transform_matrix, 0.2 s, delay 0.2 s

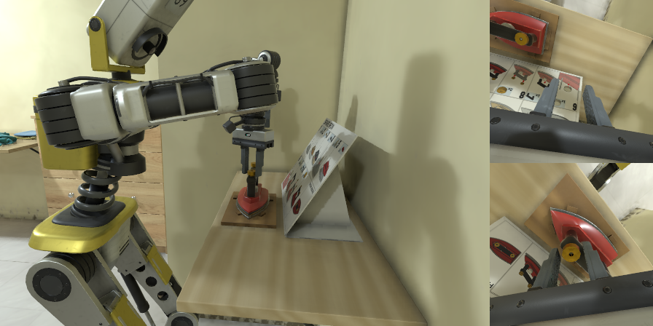R 347 113 133, 0 0 -100, -82 57 0, 36. L 396 334 245, 0 0 -100, 3 100 0, 38. Base. Camera 340 -710 363, -2 97 -24, 100 2 2
right matrix: -0.574 -0.819 -0.002 0.347 -0.819 0.574 0.003 0.113 -0.001 0.003 -1.000 0.133; gripper: 0.036
left matrix: -1.000 0.030 -0.001 0.396 0.030 1.000 0.001 0.334 0.001 0.001 -1.000 0.245; gripper: 0.038
base: 0.000 0.000 0.000

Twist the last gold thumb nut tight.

right matrix: -0.580 -0.814 -0.002 0.347 -0.814 0.580 0.003 0.113 -0.001 0.003 -1.000 0.133; gripper: 0.018
left matrix: -1.000 0.030 -0.002 0.396 0.030 1.000 0.001 0.334 0.002 0.001 -1.000 0.245
